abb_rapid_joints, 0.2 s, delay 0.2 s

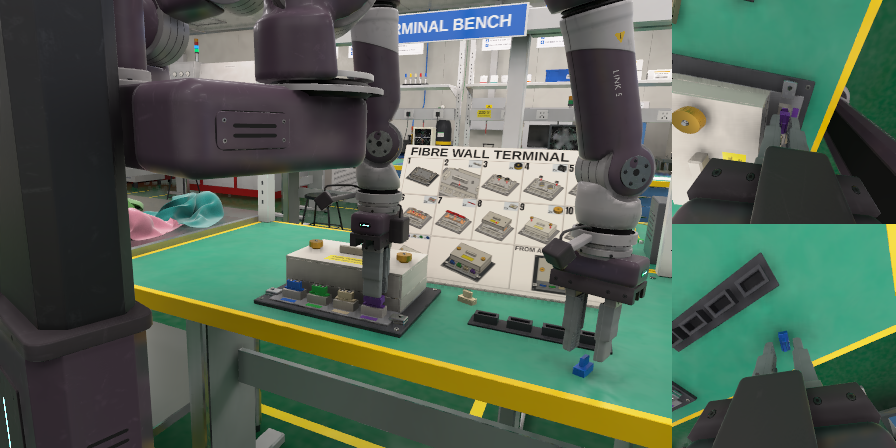R joints 38 35 66 62 1 17 -33, 336 -402 38, -1 1 -100, -9 -100 -1, 26. L joints -56 65 1 109 0 5 -19, 266 -113 59, 0 0 -100, -96 -26 0, 14. Torso joints 804. Base. Camera -290 -544 308, 72 67 -21, 68 -73 2
T_ROB_R: MoveAbsJ [37.8,34.7,66.5,62.4,0.7,16.9,-33.4], vmax, fine, tool0;
T_ROB_R: g_MoveTo 26.3;
T_ROB_L: MoveAbsJ [-55.6,64.7,0.9,108.8,0.0,5.4,-19.0], vmax, fine, tool0;
T_ROB_L: g_MoveTo 13.9;
Set_torso [803.7];
Set_base [0.0,0.0,0.0];

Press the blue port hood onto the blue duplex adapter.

T_ROB_R: MoveAbsJ [38.0,38.2,66.5,60.4,0.5,15.3,-33.6], vmax, fine, tool0;
T_ROB_L: MoveAbsJ [-55.5,64.8,1.0,108.9,0.2,5.2,-19.4], vmax, fine, tool0;
Set_base [-0.1,0.0,0.0];
